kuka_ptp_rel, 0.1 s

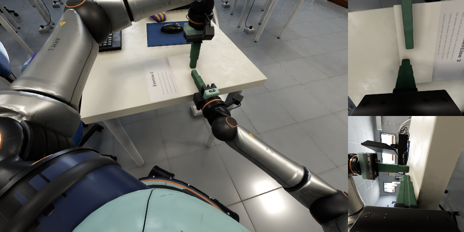R joints 49 12 -77 103 -23 -40 -18, 486 168 755, 71 71 -1, -1 -1 -100, 0. L joints 99 31 -88 74 -86 99 -93, 531 195 757, 1 2 -100, -70 71 1, 0. Torso joints 75. Camera 102 35 1083, 49 27 -83, 49 -87 0

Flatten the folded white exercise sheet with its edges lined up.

R: GRIP(0.1)
L: PTP_REL {A1 0.01, A2 0.06, A3 0.04, A4 0.57, A5 0.07, A6 0.02, A7 0.51}
L: GRIP(0.2)
